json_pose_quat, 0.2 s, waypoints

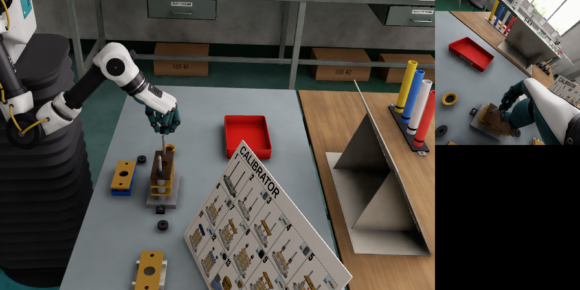R 455 -301 988, 0 0 -100, 100 -10 0, 12, tips 15 32 124, 24 60 126, 6 58 125, -10 43 56, -22 42 51. Base. Camera 498 -1347 1683, 8 81 -58, 100 -8 3
{"arm": {"position": [0.455, -0.301, 0.988], "rotation": [0.001, -0.741, -0.671, -0.001], "gripper": 0.012, "thumb": [0.015, 0.032, 0.124], "index": [0.024, 0.060, 0.126], "middle": [0.006, 0.058, 0.125], "ring": [-0.010, 0.043, 0.056], "little": [-0.022, 0.042, 0.051]}, "base": [0.000, 0.000, 0.000]}

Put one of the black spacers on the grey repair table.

{"arm": {"position": [0.455, -0.326, 0.988], "rotation": [0.001, -0.726, -0.687, -0.001], "gripper": 0.000, "thumb": [0.016, 0.042, 0.121], "index": [0.022, 0.053, 0.124], "middle": [0.006, 0.055, 0.124], "ring": [-0.010, 0.044, 0.056], "little": [-0.021, 0.042, 0.050]}}
